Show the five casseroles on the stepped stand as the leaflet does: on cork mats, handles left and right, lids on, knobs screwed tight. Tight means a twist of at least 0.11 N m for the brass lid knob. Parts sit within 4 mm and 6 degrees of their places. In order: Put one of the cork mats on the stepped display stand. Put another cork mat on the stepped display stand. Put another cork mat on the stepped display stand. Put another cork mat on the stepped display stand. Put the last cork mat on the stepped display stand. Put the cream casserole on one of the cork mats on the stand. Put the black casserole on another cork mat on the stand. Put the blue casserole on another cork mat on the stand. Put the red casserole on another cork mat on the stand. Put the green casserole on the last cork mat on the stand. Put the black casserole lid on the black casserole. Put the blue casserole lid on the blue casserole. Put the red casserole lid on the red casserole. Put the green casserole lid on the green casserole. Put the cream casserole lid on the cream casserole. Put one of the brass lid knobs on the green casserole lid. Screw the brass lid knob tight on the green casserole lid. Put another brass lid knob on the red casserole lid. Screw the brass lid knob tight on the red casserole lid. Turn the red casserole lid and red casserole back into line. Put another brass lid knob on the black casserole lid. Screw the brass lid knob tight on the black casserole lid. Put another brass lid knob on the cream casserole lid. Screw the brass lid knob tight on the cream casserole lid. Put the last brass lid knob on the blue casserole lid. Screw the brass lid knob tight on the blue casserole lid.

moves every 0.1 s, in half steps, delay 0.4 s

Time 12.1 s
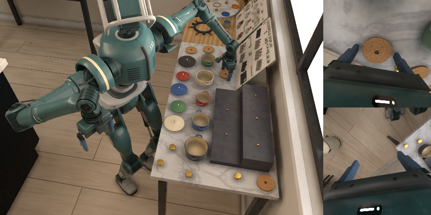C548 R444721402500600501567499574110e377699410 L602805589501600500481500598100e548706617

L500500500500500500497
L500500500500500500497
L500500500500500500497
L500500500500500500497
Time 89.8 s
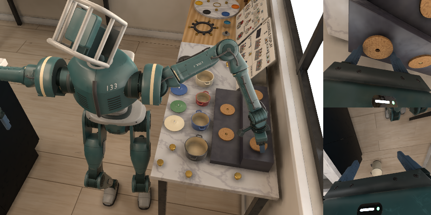C548 R340721415501600500600499492110e305700472 L618780439531595500498500600077e565676481

hold
L498502502
L497502504
L497504506
L499506504
L500510502500500500500
L500510502
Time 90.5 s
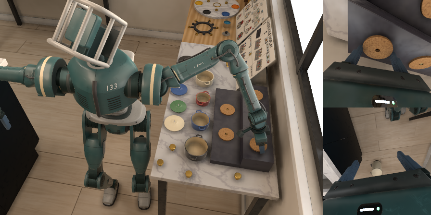C548 R340721415501600500600499492110e305700472 L618780439531595500498500600077e565676481

hold
hold
L498506500500500500497
hold
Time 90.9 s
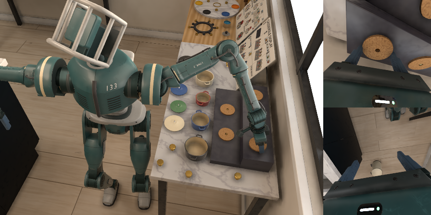C548 R340721415501600500600499492110e305700472 L618781440532595500498501600077e565676481

hold
hold
hold
L498504500
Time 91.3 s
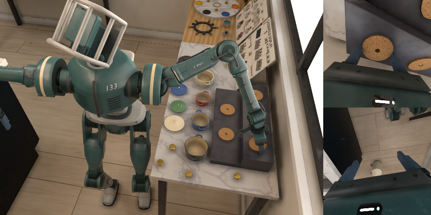C548 R340721415501600500600499492110e305700472 L618781440532595500498501600076e565676481

hold
L500502500
L502504500
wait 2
L500504500
hold
L498504500
hold
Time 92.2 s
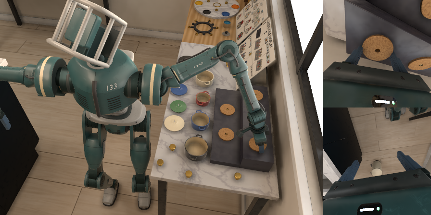C548 R340721415501600500600499492110e305700472 L618781440532595500498501600076e565677481

hold
L498500500
L500498500
hold
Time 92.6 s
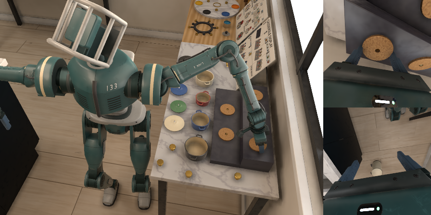C548 R340721415501600500600499492110e305700472 L618782440532595500498501600076e565677481

L504498501
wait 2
L502502500
L502504500
L500504500
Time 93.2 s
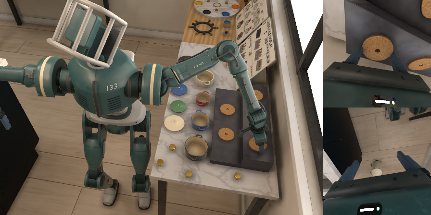C548 R340721415501600500600499492110e305700472 L619781440532595500498501600076e565677481

hold
hold
hold
L500502500500500500520
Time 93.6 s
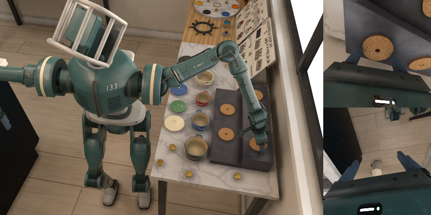C548 R340721415501600500600499492110e305700472 L619782440532595500498501600076e566677481

hold
hold
hold
hold
hold
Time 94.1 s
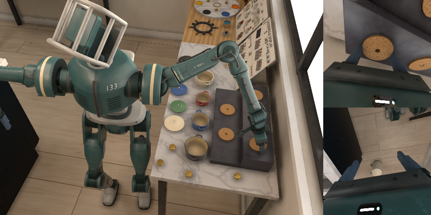C548 R340721415501600500600499492110e305700472 L619782440532595500498501600077e566677480

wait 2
L498486502500500502497
L494472501
L490456498499502504497
L488448498501506506500
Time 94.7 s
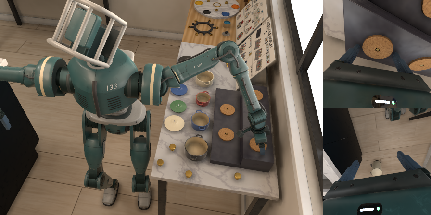C548 R340721415501600500600499492110e305700472 L619782440532595500498501600095e566677480

L480452499501518508497
L472464497501528508500
L468476495501534508497
L470486495501534508500
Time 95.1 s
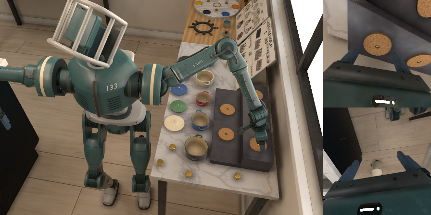C548 R340721415501600500600499492110e305700472 L618776440530595500499501600090e564674483

L470488495503534509497
L470488495503534509500
L470490495503534509497
L470490495503534507500
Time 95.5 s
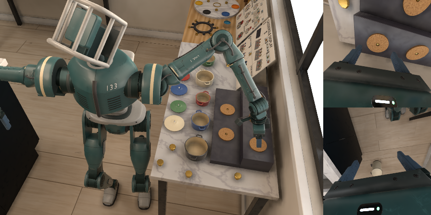C548 R340721415501600500600499492110e305700472 L612768440524597495517500599084e559672490

L472490495503532507497
L472492495505532507500
L472492497505534507497
L472490499505534507500
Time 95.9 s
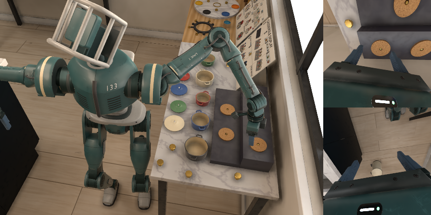C548 R340721415501600500600499492110e305700472 L605766439516598492542501591078e557672494

L472488499505532507497
L470486499505532505500
L470486499507534505497
L472488499507534505500
